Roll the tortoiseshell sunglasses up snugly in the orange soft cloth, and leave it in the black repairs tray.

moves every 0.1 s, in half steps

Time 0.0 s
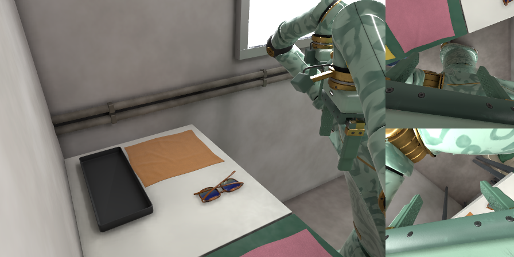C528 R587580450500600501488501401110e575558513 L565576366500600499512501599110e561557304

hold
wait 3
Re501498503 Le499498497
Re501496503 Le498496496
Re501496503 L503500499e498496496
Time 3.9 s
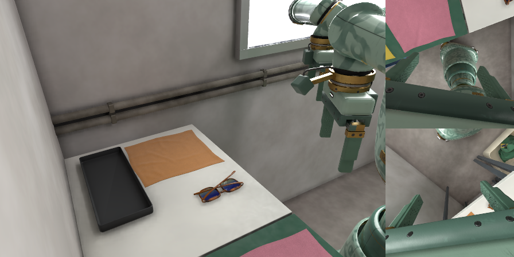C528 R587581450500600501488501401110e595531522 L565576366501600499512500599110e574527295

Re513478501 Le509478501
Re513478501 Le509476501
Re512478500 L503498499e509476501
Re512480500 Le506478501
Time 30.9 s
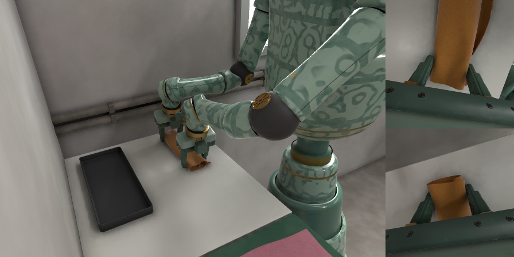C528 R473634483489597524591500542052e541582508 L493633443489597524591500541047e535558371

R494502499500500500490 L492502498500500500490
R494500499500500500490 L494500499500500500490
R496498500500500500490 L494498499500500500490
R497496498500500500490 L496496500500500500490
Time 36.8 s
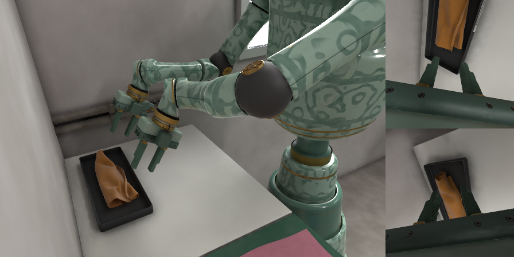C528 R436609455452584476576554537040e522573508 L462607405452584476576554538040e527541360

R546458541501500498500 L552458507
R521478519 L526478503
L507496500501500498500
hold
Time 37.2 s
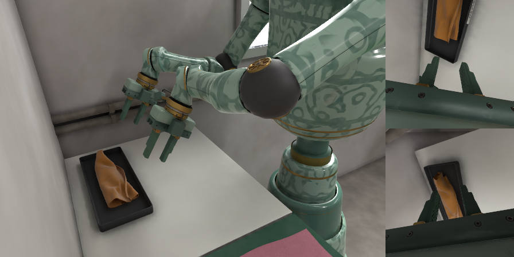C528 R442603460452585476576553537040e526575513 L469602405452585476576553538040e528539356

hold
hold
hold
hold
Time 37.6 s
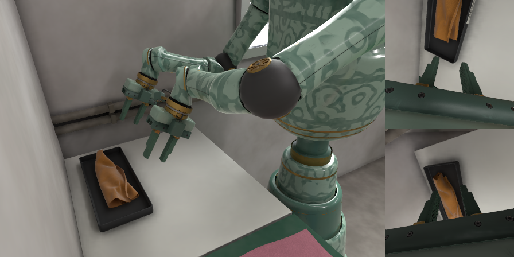C528 R442603460452585477576553538040e526575513 L469602405452585477576553538040e528539356

hold
hold
hold
hold
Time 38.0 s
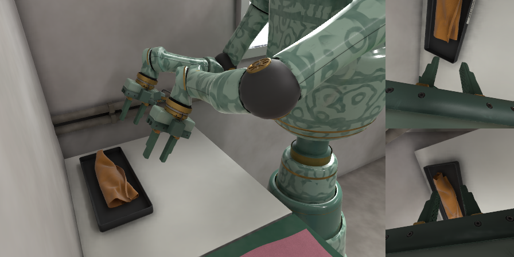C528 R442603460452585477576553538040e526575513 L469602405453585477576553538040e528539356

hold
hold
hold
hold
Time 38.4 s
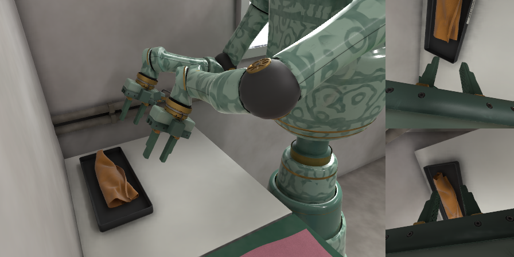C528 R442603460452585477576553538040e526575513 L469602405453585477576553538040e528539356

done
